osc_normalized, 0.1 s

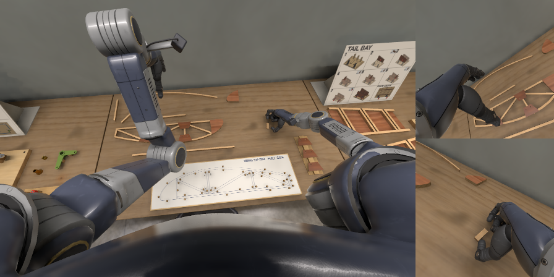R 501 -374 21, 2 38 -93, 98 18 9, 29, tips 16 17 107, 16 77 107, 6 44 74, -10 41 66, -22 39 59. L 506 105 353, 0 0 -100, -100 0 0, 96, tips 15 12 123, 21 -106 124, 4 -106 125, -13 -107 122, -28 -104 102. Base. Head -6 63. Camera 97 -9 715, 45 -4 -89, -10 -100 0

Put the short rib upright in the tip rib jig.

[-0.001, -0.001, -0.002, 0.033, 0.017, -0.099, 0.40, 0.000, 0.000, 0.000, 0.000, 0.000, 0.000, 0.000, 0.000, 0.000, 0.000, 0.000, 0.000, 0.000, 0.000, 0.000, 0.000, 0.000, 0.000, 0.000, 0.000, 0.000, -1.00, 0.000, 0.000, 0.000, 0.000, 0.000, 0.000, 0.000, 0.000, 0.000, 0.000, 0.000, 0.000, 0.000, 0.000, 0.000, 0.000, 0.000, 0.000, 0.000, 0.000]
